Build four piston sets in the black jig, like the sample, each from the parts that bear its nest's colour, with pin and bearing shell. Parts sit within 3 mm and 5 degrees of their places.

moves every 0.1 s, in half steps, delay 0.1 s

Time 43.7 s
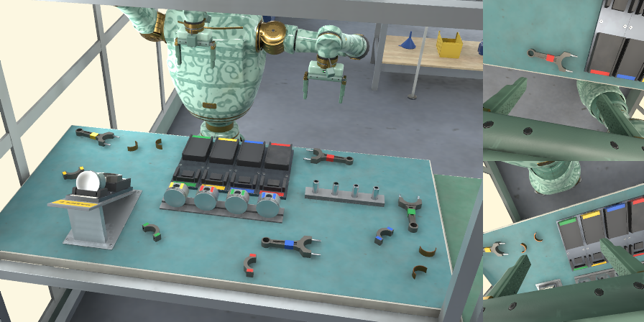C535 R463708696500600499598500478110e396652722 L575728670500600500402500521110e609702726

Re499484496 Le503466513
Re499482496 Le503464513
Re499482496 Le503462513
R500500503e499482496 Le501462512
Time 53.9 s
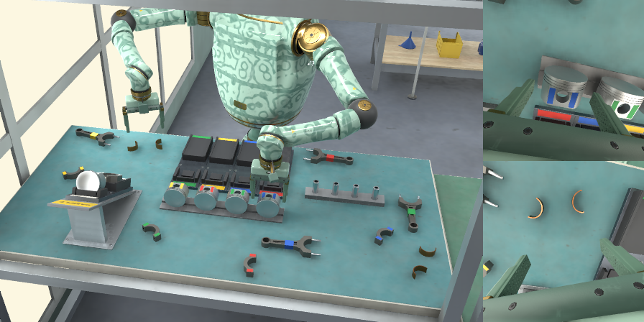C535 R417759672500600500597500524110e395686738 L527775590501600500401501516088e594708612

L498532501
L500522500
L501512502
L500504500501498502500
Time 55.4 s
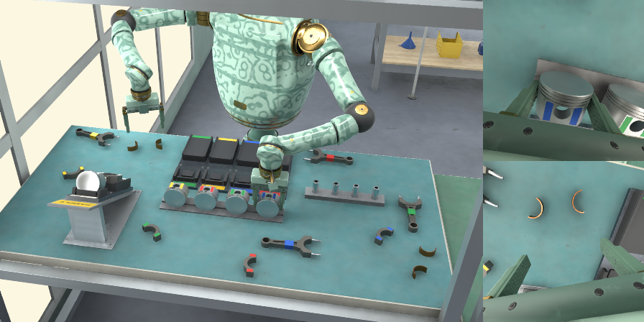C535 R417759672500600500597500524110e395686738 L527782590501600500401501516071e593711613

R501498502 L500448503
L497424510
L490412523
L483414536
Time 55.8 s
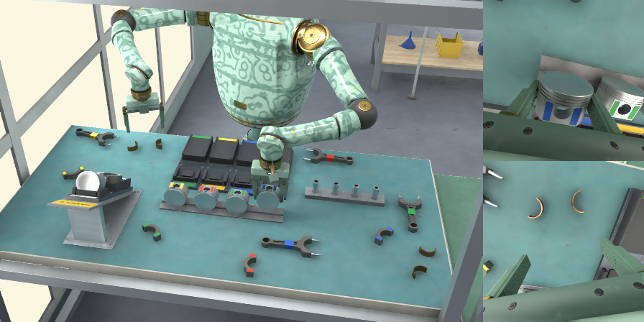C535 R417759672500600500597500524110e395686738 L527772591500600500401500516071e595707612

L474434554
L467462572
L459492583502502499500
L457514587
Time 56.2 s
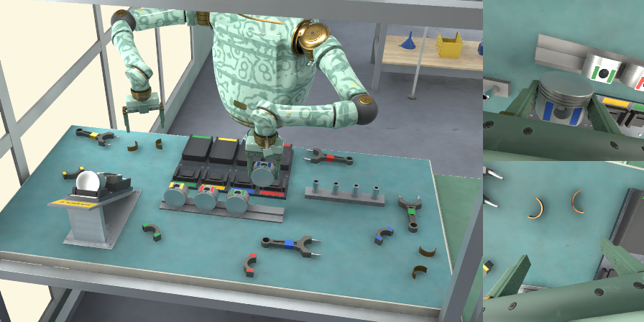C535 R417759672500600500597500524110e395686738 L521758601500600500401500515071e593702610

L457532585
L461540579
L468540566
L475532553
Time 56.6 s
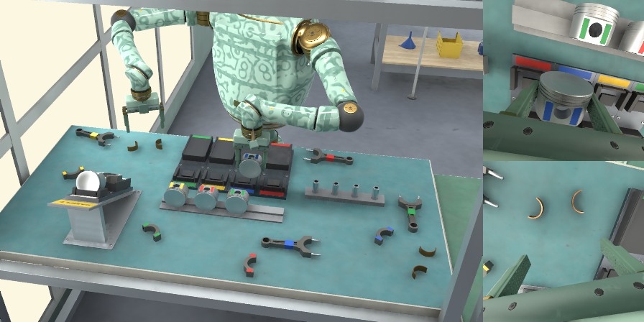C535 R417759672500600500597500524110e395686738 L512765620501600500401501516071e583709609

L484522535
L490512520
L496506508
L500500503
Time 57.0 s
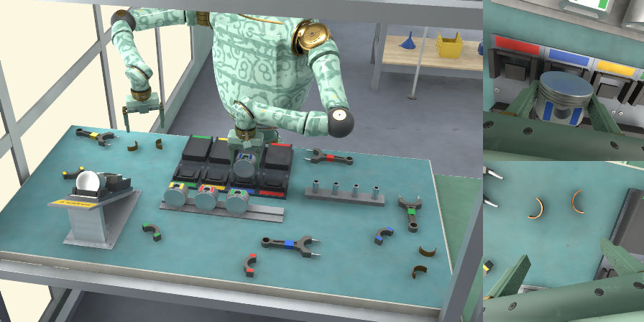C535 R417759672500600500597500524110e395686738 L507771628501600500401501516071e577714610

hold
hold
L501502502
L500506503
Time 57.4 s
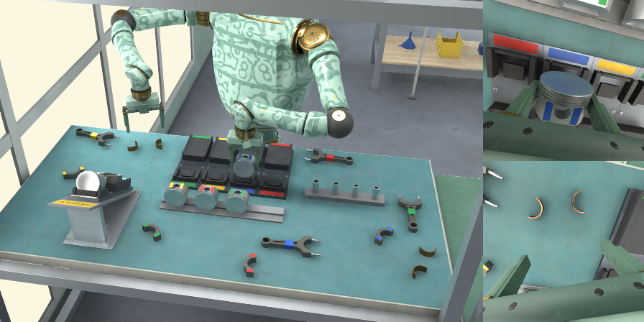C535 R417759672500600500597500524110e395686738 L507771628501600500401501516071e577715610

L500512503500498500500e499516508
L500516503e500518510
L500518503e501512507
L500516500
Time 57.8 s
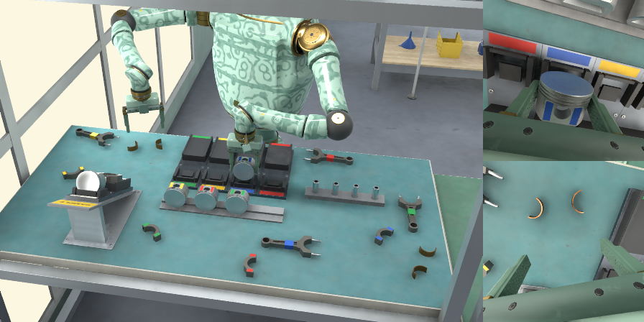C535 R417759672500600500597500524110e395686738 L507775628501600500401501515071e577717612

L500512497
L500510497
L499510498
L500510500
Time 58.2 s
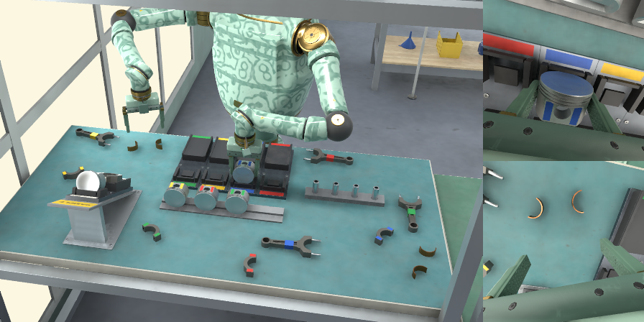C535 R417759672500600500597500524110e395686738 L507778628501600500401501515071e578719613

L501508502
L501506502
hold
hold
